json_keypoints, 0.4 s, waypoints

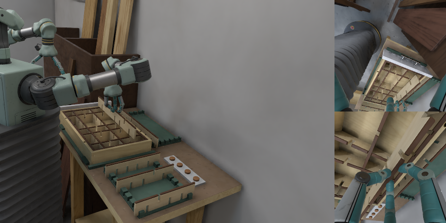R 473 -221 139, 10 -7 -99, 86 -50 12, 21, tips 0 -6 144, 22 12 148, -22 12 147. L 445 210 265, 0 -1 -100, 89 45 0, 142, tips 0 109 127, 95 -55 129, -95 -55 129. Base. Camera -691 -1046 715, 85 38 -37, 44 -89 11
{"right": {"points": [461.7, -212.5, 258.5, 455.8, -210.6, 136.9, 491.0, -230.9, 141.8], "thumb": [0.0, -6.1, 144.3], "index": [21.5, 11.7, 147.7], "middle": [-21.9, 11.9, 147.1]}, "left": {"points": [444.7, 210.4, 384.6, 517.2, 246.1, 264.5, 372.2, 173.5, 264.8], "thumb": [0.0, 109.2, 127.0], "index": [94.9, -54.9, 129.0], "middle": [-94.9, -54.8, 129.0]}, "base": [0.0, 0.0, 0.000]}

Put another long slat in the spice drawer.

{"right": {"points": [463.3, -212.3, 252.5, 463.7, -214.1, 131.8, 486.2, -226.8, 134.9], "thumb": [0.0, 10.0, 134.5], "index": [19.5, -1.2, 144.1], "middle": [-19.8, -0.9, 143.8]}, "left": {"points": [444.3, 210.5, 384.7, 516.9, 246.2, 264.6, 371.9, 173.6, 264.9], "thumb": [0.0, 109.3, 126.9], "index": [95.7, -55.5, 128.0], "middle": [-95.7, -55.4, 128.0]}, "base": [-0.2, -0.2, 0.000]}
